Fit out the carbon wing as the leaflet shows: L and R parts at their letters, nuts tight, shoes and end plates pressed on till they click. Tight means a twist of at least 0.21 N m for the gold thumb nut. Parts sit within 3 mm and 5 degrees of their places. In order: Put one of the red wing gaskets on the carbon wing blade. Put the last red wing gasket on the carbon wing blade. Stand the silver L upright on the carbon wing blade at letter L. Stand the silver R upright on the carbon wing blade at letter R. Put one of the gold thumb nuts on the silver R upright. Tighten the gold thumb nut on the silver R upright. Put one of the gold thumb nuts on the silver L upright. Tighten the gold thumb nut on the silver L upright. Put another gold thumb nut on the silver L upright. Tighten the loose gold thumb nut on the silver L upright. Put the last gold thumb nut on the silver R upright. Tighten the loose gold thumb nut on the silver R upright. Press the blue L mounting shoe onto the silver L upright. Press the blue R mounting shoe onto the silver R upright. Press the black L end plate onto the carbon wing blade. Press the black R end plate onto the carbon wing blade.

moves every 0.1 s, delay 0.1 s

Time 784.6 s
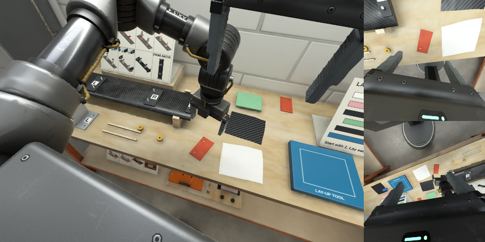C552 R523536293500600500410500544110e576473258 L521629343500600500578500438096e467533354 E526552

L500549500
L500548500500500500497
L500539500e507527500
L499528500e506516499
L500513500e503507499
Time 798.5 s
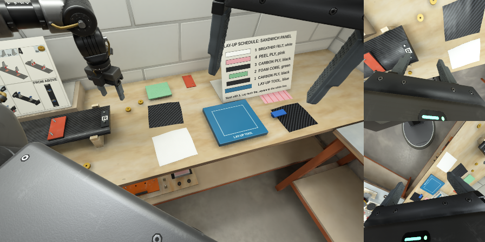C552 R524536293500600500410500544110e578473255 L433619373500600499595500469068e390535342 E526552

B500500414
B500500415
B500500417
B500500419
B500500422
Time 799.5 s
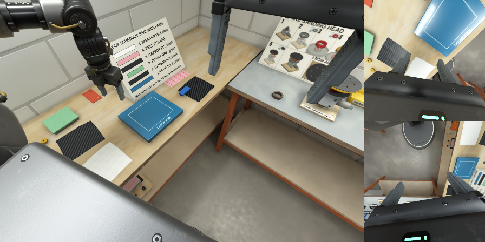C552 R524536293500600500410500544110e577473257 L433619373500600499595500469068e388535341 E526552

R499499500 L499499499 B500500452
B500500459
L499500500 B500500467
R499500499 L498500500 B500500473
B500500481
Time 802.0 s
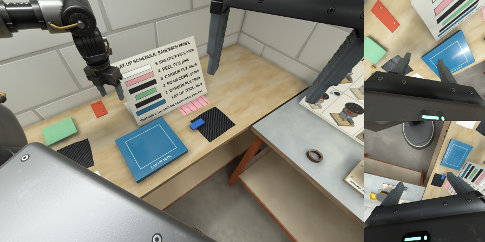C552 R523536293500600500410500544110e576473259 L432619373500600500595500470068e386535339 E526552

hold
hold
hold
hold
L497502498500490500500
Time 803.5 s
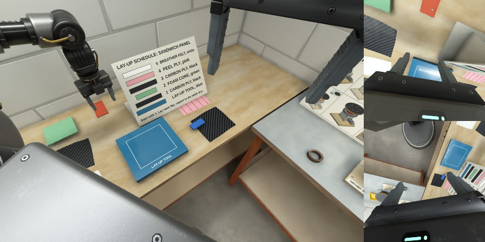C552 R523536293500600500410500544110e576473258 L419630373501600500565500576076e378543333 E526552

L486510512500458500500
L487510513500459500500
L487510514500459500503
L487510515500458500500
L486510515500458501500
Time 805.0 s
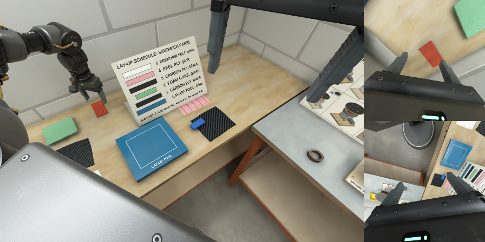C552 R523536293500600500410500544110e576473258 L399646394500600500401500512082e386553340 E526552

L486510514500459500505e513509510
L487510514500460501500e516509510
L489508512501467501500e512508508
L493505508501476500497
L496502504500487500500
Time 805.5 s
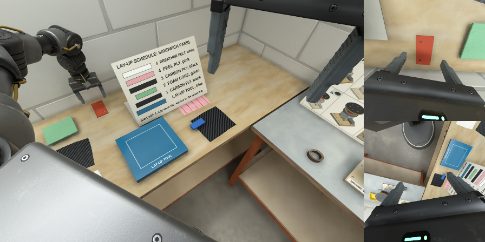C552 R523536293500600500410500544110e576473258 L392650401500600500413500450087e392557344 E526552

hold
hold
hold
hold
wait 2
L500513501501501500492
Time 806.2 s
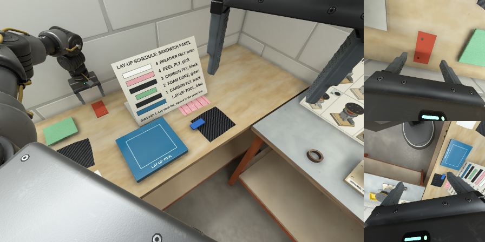C552 R523536293500600500410500544110e576473258 L392651401500600500417500444084e393558345 E526552

L501527501501501500486
L501536500
L501536501
L500530501
L500521500
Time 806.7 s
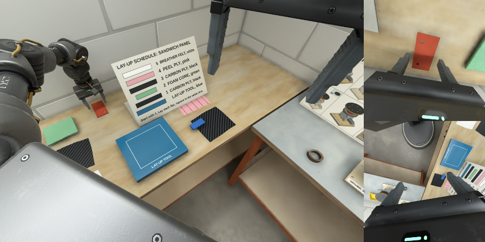C552 R523536293500600500410500544110e576473258 L392665402500600500417500445070e399568347 E526552

L501511500
hold
L500501500500500500478
hold
hold
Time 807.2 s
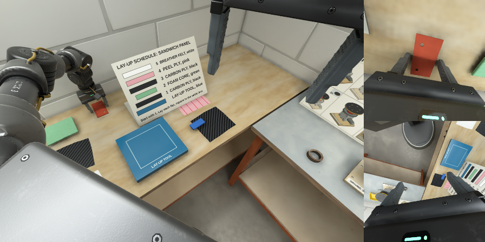C552 R523536293500600500410500544110e576473259 L392669402500600500417500445070e400570347 E526552

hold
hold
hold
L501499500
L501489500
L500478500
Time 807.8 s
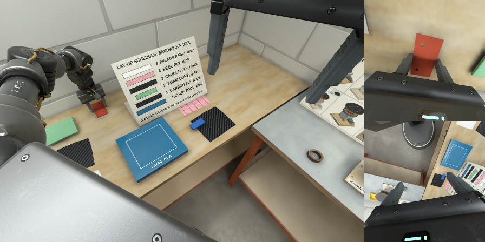C552 R523536293500600500410500544110e576473258 L392668402500600500417500445057e399569347 E526552

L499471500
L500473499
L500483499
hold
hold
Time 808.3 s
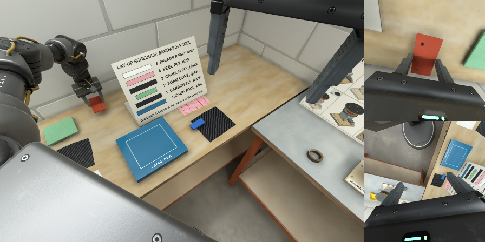C552 R523536293500600500410500544110e576473259 L392658402500600501417500445048e395563346 E526552

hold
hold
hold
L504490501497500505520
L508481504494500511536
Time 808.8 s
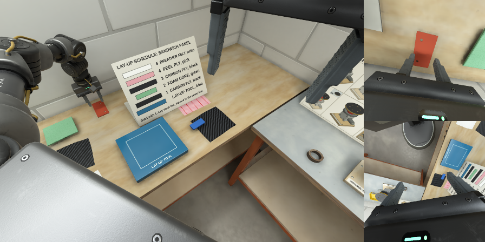C552 R523536293500600500410500544110e576473258 L392658402500600500417500445048e396563346 E526552

L511476506492500513500
L509478504493500512500e541492520
L506485502496500508500e526494513
Le511497506
hold
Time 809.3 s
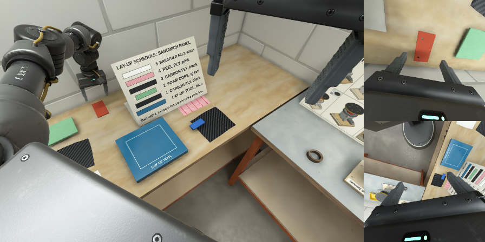C552 R523537293500600500410500544110e576473259 L395649403483598490418480446084e410560353 E526552

hold
hold
hold
hold
hold
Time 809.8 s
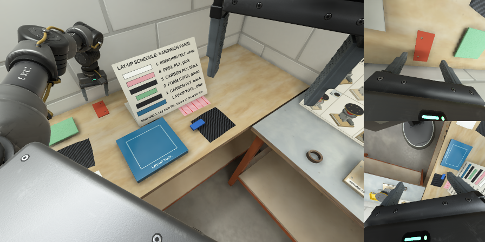C552 R523537293500600500410500544110e576473259 L395650403482598490419480446084e411560353 E526552

hold
hold
hold
L498510499502500496494
L496521497504500492487
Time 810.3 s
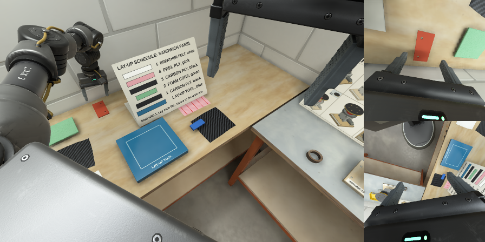C552 R523537293500600500410500544110e576473259 L396650404483598491418480446084e410561353 E526552

L493531496506500488500
L493533497507500487493
L494532497505500491500
L498527499503500495500
L501521500
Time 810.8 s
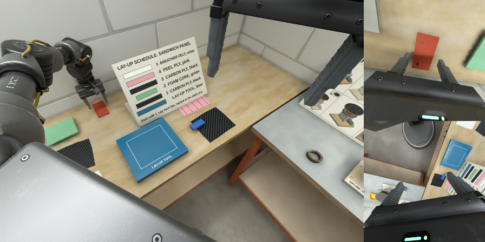C552 R523537293500600500410500544110e577473259 L393665402499600499417499445070e401569348 E526552

L501515500
L500508500
L499503500
L499501500500500500478
hold
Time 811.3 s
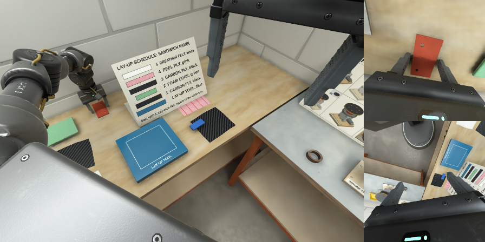C552 R523537293500600500410500544110e576474259 L393670402500600500417500445070e402572348 E526552

hold
hold
L500499499
L500489500
L500477500
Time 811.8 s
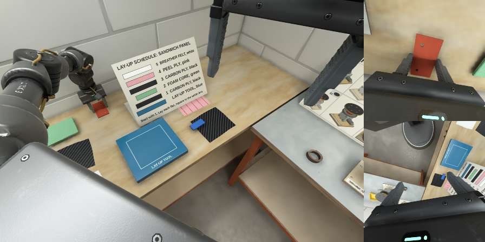C552 R523537293500600500410500544110e576473259 L393669402500600499417500445057e401571347 E526552

L500471500
L501474499
L501483499
hold
hold
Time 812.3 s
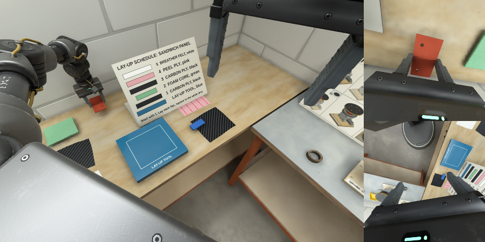C552 R523537293500600500410500544110e576473259 L393659402500600500417500445057e397564347 E526552

hold
hold
hold
hold
L501499500
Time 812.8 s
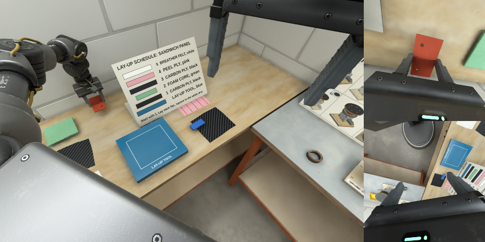C552 R523537293500600500410500544110e576473259 L393659402500600499417500445057e397564346 E526552

hold
hold
hold
L509492492500505500500
L518484483500510500500e475481485
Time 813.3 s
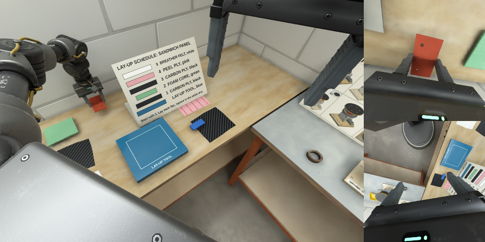C552 R523537293500600500410500544110e576473259 L394658401500600499416500446057e395563345 E526552

L528474473500515500500
L533470466500518500500
L536467464500520500500
L537467464499521499500
Re500500500 L537467465499521499500e489483491
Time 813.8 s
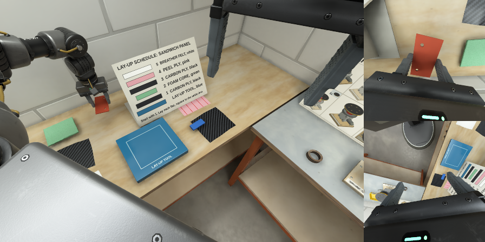C552 R523537293500600500410500544110e576474259 L410644386500600501403500474057e382554337 E526552

L538468465499521500500e494478495
L539469466499521500500e499475499
L541470468499521500500e506474504
L543472472499521500500e513475509
L547474476499521500500e521474514
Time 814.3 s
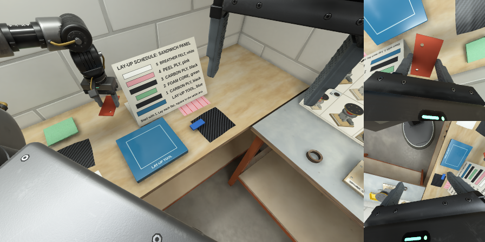C552 R523537293500600500410500544110e576473259 L429629370500600501400500510057e382543337 E526552

L550477481498521500500e530473519
L551480486499520500500e534475520
L544485490499516500500e533481518
L534490493499512500500
L518494497499507500500
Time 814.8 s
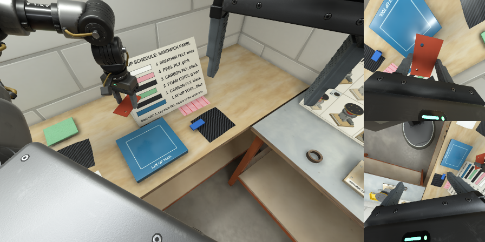C552 R523537293500600500410500544110e576474259 L451620363500600500408500539057e396532345 E526552

L506498499
hold
hold
hold
B499500498
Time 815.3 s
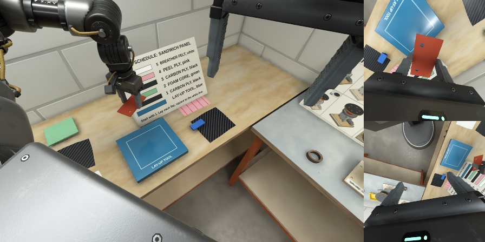C552 R523537293500600500410500544110e577474259 L453620363500600499409500541057e398532346 E526552

B494500491
B486500482
B478500476
L501498497 B471500471
L501498497 B464501463
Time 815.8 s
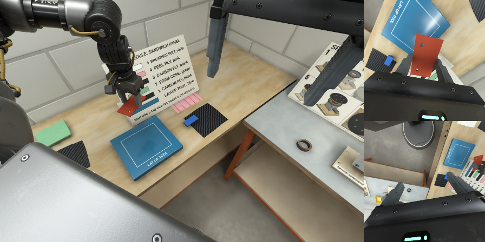C552 R523538293500600500410500544110e576473258 L452620363500600499409500541057e398532345 E526552

R499499497 B458501454
B453501447
B449502440
R500500499 L500499499 B443502432
L501499499 B439503426
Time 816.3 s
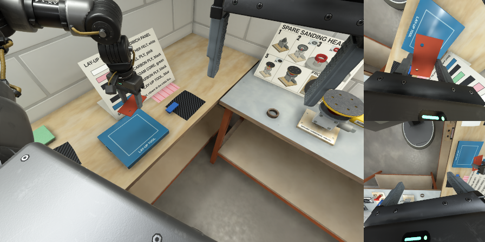C552 R523538293500600500410500544110e576473258 L453620363500600499409500541057e398532345 E526552

B438503423
R499499498 B436504418
B436504418
B435504417
B435504417
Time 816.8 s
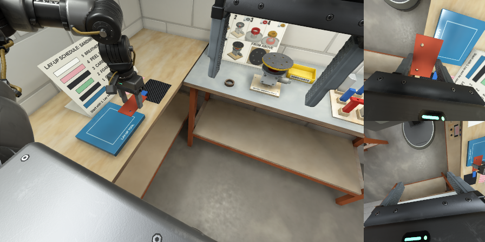C552 R524537293500600500410500544110e576474259 L453620363499600499409500541057e398532346 E526552

B438504420
B441504423
B445504428
B449503435
B454503443
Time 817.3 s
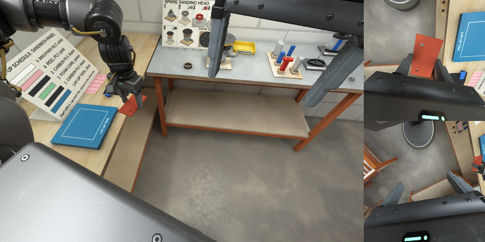C552 R524537293500600500410500544110e577474259 L453619364499600500409500541057e398532347 E526552

L498501501500500499500 B460502449
B466502457
R500500502 B472501466
B480501475
R500501503 B488501484
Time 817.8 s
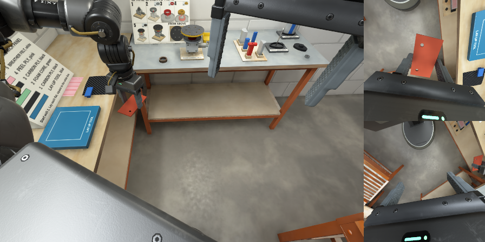C552 R524537293500600500410500544110e577474260 L453619364500600500409500541057e398532347 E526552

R499501503 L499501502
B499501500
B500501505
B500501511
B501501517
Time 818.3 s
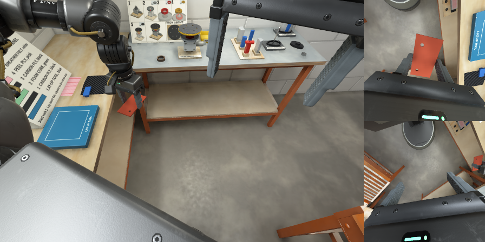C552 R523537293500600500410500544110e576474259 L452620363500600499409500541057e398532345 E526552

B500501523
L499500500 B500501529
B500501535
R499500501 B500501540
L499500499 B500501544
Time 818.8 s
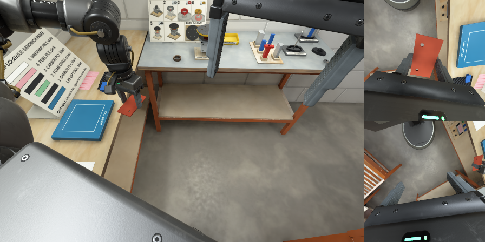C552 R523537293500600500410500544110e576474259 L452620363500600499409500541057e397532345 E526552

B500501549
B500501553
B499501558
B499501562
B500501567
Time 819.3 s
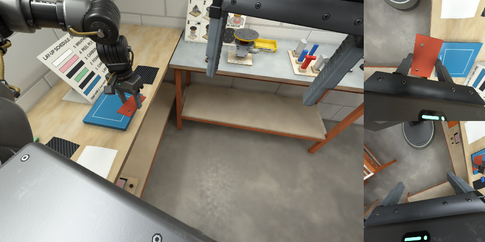C552 R523537294500600500410500544110e576474259 L452620363500600499409500541057e397532345 E526552

L499499499 B500501571
B499501573
B499501576
B499501579
B499501582
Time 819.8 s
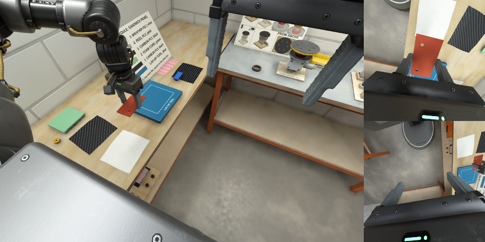C552 R523537294500600500410500544110e576474259 L452619363500600499409501541057e397532345 E526552

L499500500 B499501584
B499501585
B499501585
B499501587
R500500499 B499501589
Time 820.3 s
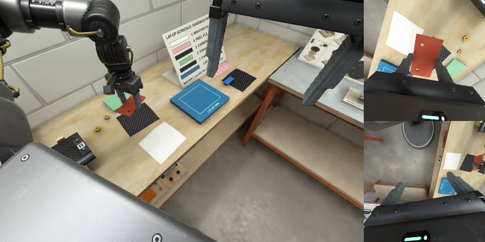C552 R523537293500600500410500544110e576474259 L452620363500600499409501541057e397532345 E526552

B499501588
B499501590
B499501588
B499501587
B499502586
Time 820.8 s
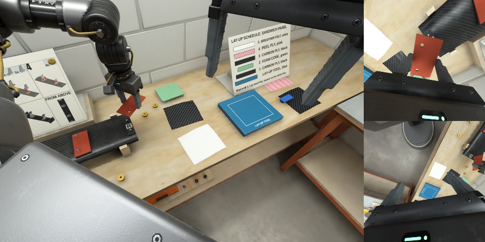C552 R523538294500600500410500544110e576474259 L452620363500600499409501541057e397532345 E526552

B499502585
B499502583
B498502582
B498502579
B499502577
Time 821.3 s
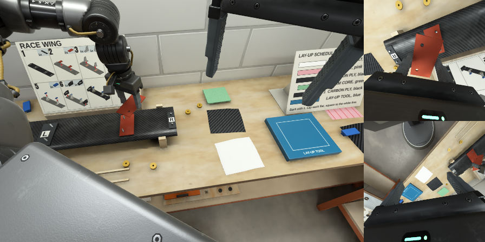C552 R523538294500600500410500544110e576474259 L452620363500600499409501541057e397532345 E526552

B499502574
B498502569
B498502565
L501499499 B498502563
B498502559
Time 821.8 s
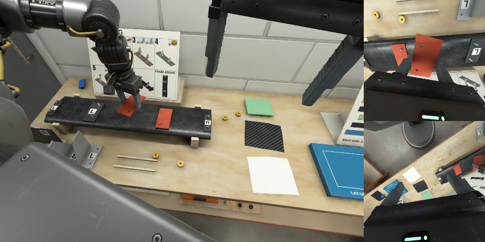C552 R523538294500600500410500544110e576474259 L452620363500600499409501541057e397532345 E526552

B498503554
R501500499 L501500500 B498503550
B498503544
B498503540
B499503536
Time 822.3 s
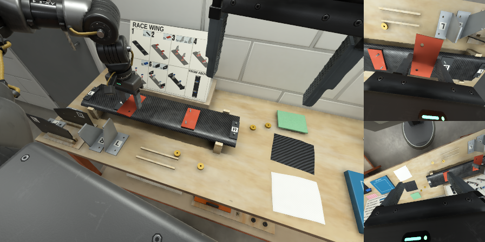C552 R523538293500600500410500544110e576474259 L452620363500600499409501541057e397532345 E526552

B499503530
L501499500 B499503524
B499503519
B499503514
R502499499 L502500500 B499503508
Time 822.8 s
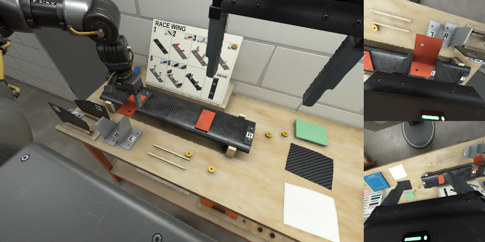C552 R523538293500600500410500544110e576474259 L452619363500600499409501541057e398532345 E526552

hold
hold
hold
hold
hold
L505504508 B500500500
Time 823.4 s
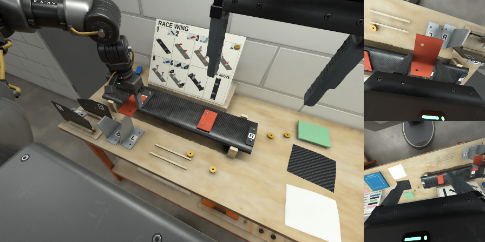C552 R523537293500600500410500544110e576474259 L453620363500600499409500541057e398532346 E526552

L511509517
L518515527
L522518534
L524520538
L524520538501501500500e538508515
